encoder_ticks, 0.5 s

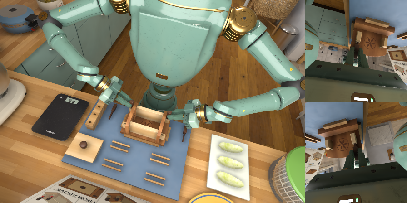R joints 59 61 -83 122 115 -40 138, 341 -94 115, 0 82 -58, -100 0 0, 13. L joints 58 61 -82 122 114 -41 139, 340 94 115, 0 -82 -58, 100 0 0, 13. Torso joints 429. Base. Camera 755 74 758, -58 -9 -81, -28 96 9
2717,2743,1102,3437,3353,1590,3619,13,2702,2742,1120,3439,3348,1579,3627,13,429,0,0,2048

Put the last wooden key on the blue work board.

2754,2757,1112,3469,3366,1567,3668,0,2739,2755,1130,3468,3362,1556,3673,0,429,0,0,2048
